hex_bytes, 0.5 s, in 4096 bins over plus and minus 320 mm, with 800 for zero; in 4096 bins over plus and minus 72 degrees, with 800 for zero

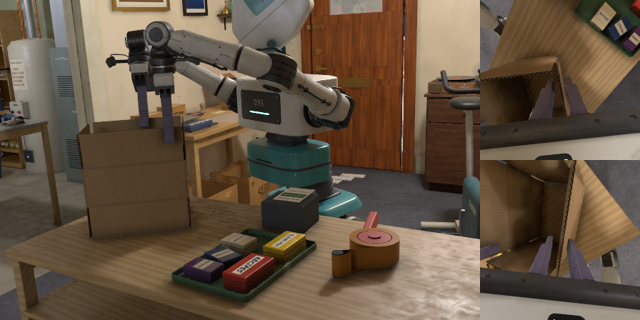R -294 258 1535, 5 92 -38, -13 38 92, 30. L -195 261 1336, 0 100 1, 13 1 -99, 23. Base. Camera 517, -1 24 97, 100 6 0

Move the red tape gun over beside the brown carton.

7FC8087B77E880B803B8E7FA80279980577C7FBB71800800800
